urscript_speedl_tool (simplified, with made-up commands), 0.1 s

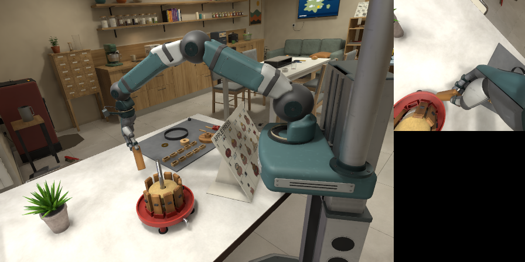R -292 443 842, 41 76 -50, -43 65 63, 8, tips 15 34 124, 25 57 125, 6 58 125. Base. Camera 656, -4 42 91, 100 9 0

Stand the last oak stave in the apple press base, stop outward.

speedl(in_tool([0.210, -0.108, 0.042, -0.20, -1.02, -1.42]), a=5)
rq_move(255)
set_thumb([0.000, 0.000, 0.000])
set_index([0.000, 0.000, 0.000])
set_middle([0.000, 0.000, 0.000])
set_base([0.000, 0.000, 0.00])
